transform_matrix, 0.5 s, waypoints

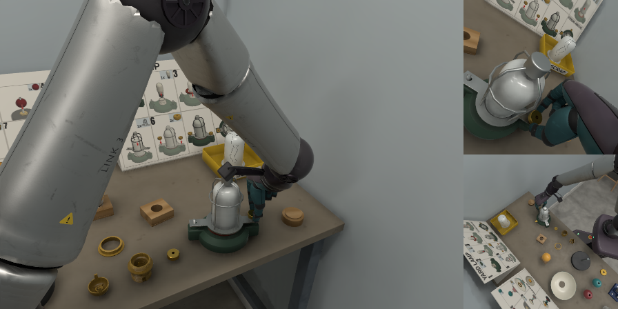R 571 -57 64, 1 0 -100, 78 63 1, 11, tips 16 29 125, 15 64 126, 6 45 70, -10 42 61, -22 41 56. Camera 6 -278 558, 77 39 -50, 48 -87 6
matrix: -0.631 0.776 0.009 0.571 0.776 0.631 0.000 -0.057 -0.006 0.007 -1.000 0.064; gripper: 0.011; thumb: 0.016 0.029 0.125; index: 0.015 0.064 0.126; middle: 0.006 0.045 0.070; ring: -0.010 0.042 0.061; little: -0.022 0.041 0.056

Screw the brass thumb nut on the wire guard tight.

matrix: -0.634 0.773 0.004 0.570 0.773 0.634 0.002 -0.056 -0.001 0.004 -1.000 0.065; gripper: 0.010; thumb: -0.001 0.031 0.125; index: 0.032 0.062 0.126; middle: 0.006 0.045 0.069
